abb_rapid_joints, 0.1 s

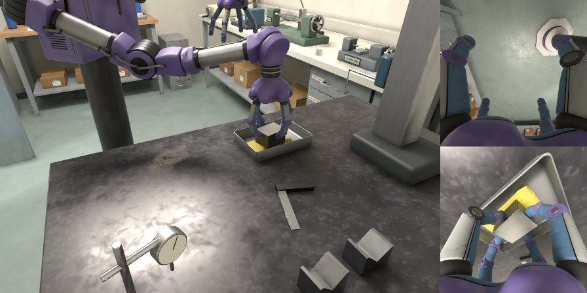R joints 56 -17 45 27 -122 87, 762 -83 51, 8 -8 -99, 83 -55 11, 53, tips 0 -35 179, 47 0 179, 0 38 179, -45 0 179. L joints -8 131 121 -78 75 -85, 444 406 243, 0 0 -100, 0 -100 0, 195, tips 0 110 179, 110 0 179, 0 -110 179, -110 0 179. Camera 955 -931 528, -34 78 -53, 92 39 -2
T_ROB_R: MoveAbsJ [56.2,-16.8,44.8,27.2,-122.2,87.0], vmax, fine, tool0;
T_ROB_R: g_MoveTo 53.4;
T_ROB_R: Set_thumb [0.0,-35.0,178.5];
T_ROB_R: Set_index [47.3,-0.3,178.8];
T_ROB_R: Set_middle [0.4,38.0,178.8];
T_ROB_R: Set_ring [-45.1,0.3,178.9];
T_ROB_L: MoveAbsJ [-7.8,130.8,121.2,-78.0,74.5,-84.8], vmax, fine, tool0;
T_ROB_L: g_MoveTo 195.4;
T_ROB_L: Set_thumb [0.0,109.8,178.8];
T_ROB_L: Set_index [109.9,0.0,178.8];
T_ROB_L: Set_middle [0.0,-109.9,178.8];
T_ROB_L: Set_ring [-109.9,-0.1,178.8];

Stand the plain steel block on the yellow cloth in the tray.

T_ROB_R: MoveAbsJ [56.1,-16.9,44.9,27.0,-122.0,86.9], vmax, fine, tool0;
T_ROB_R: g_MoveTo 38.5;
T_ROB_R: Set_thumb [0.0,-6.0,162.3];
T_ROB_R: Set_index [1.9,-0.1,156.1];
T_ROB_R: Set_middle [0.1,-3.3,154.4];
T_ROB_R: Set_ring [0.9,0.1,155.0];
